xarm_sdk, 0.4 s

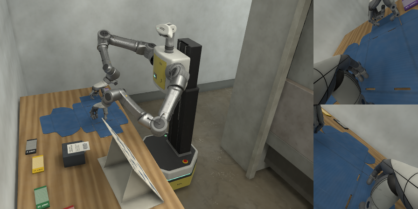R 567 -129 38, 17 1 -99, 99 3 17, 28, tips 15 20 122, 17 81 123, 7 47 80, -11 43 71. L 608 141 40, 7 6 -100, -57 82 1, 59, tips 13 -14 134, 25 -89 136, 7 -89 135, -11 -90 132. Base. Camera 902 1604 1009, -38 -78 -50, -91 41 5
right.set_servo_cartesian([566.6, -129.3, 37.6, 170.4, 0.0, 91.9])
right.set_gripper_position(226)
right.move_thumb(14.8, 20.5, 121.7)
right.move_index(16.6, 81.4, 123.4)
right.move_middle(6.9, 47.1, 80.5)
right.move_ring(-10.9, 43.4, 71.0)
left.set_servo_cartesian([607.6, 140.6, 39.6, 179.5, 5.3, -145.0])
left.set_gripper_position(482)
left.move_thumb(12.5, -13.7, 134.2)
left.move_index(24.8, -88.6, 135.5)
left.move_middle(6.7, -88.9, 135.3)
left.move_ring(-11.2, -89.6, 131.6)
base.move(0.0, 0.0, 0.0)

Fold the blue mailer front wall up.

right.set_servo_cartesian([596.1, -150.4, 36.8, 174.2, 0.0, 91.5])
right.set_gripper_position(223)
right.move_thumb(14.6, 20.9, 121.7)
right.move_index(16.1, 80.6, 123.2)
right.move_middle(6.9, 47.2, 80.8)
right.move_ring(-10.4, 43.4, 71.2)
left.set_servo_cartesian([613.1, 175.2, 41.6, 178.6, 3.5, -132.5])
left.set_gripper_position(488)
left.move_thumb(12.3, -13.2, 134.1)
left.move_index(24.8, -88.6, 135.7)
left.move_middle(6.7, -88.7, 135.4)
left.move_ring(-11.2, -89.4, 131.5)
base.move(-0.1, -0.1, 0.0)
